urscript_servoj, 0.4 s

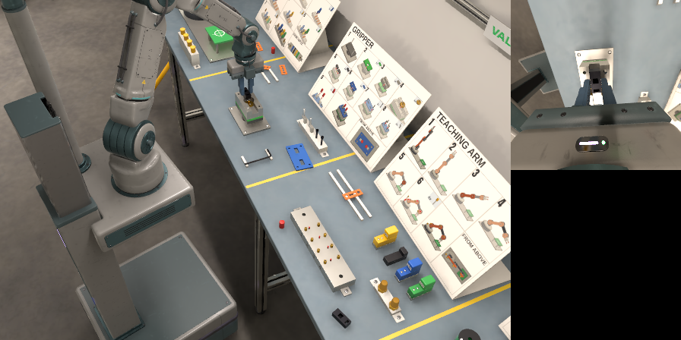R joints -32 26 -23 111 13 45 104, 514 106 108, 0 -1 -100, 98 -21 1, 20. Torso joints 526. Base. Camera -222 -993 1160, 39 55 -74, 82 -58 0
servoj([-0.5536, 0.4613, -0.3973, 1.9313, 0.2327, 0.7913, 1.8111])
rq_move(210)
set_torso([0.526])
set_base([0.000, 0.000, 0.0000])

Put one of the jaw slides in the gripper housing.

servoj([-0.5482, 0.4760, -0.3908, 1.9392, 0.2416, 0.7694, 1.8041])
rq_move(255)
set_base([0.000, 0.000, 0.0001])
